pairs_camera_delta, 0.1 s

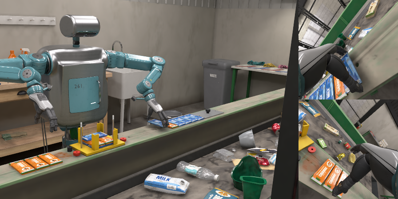R -430 111 1366, -8 98 16, 71 17 -68, 96, tips 15 -26 115, 21 120 115, 4 120 117. L 42 135 1867, 4 96 28, -71 -17 69, 96, tips 15 20 118, 21 -111 121, 4 -110 123. Base. Camera 593, 3 -97 -23

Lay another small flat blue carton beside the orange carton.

R: position x=+0 y=+0 z=+0 rotation rx=+0.0 ry=-0.1 rz=+0.1 thumb thumb_x=+0 thumb_y=+0 thumb_z=+0 index index_x=+0 index_y=+1 index_z=+0 middle middle_x=+0 middle_y=+0 middle_z=+0 | L: position x=+9 y=+12 z=+12 rotation rx=-0.2 ry=+0.0 rz=-0.1 thumb thumb_x=+0 thumb_y=-4 thumb_z=+1 index index_x=+0 index_y=+5 index_z=+2 middle middle_x=+0 middle_y=+3 middle_z=+1 | base forward=+0 left=+0 turn_left=+0.0
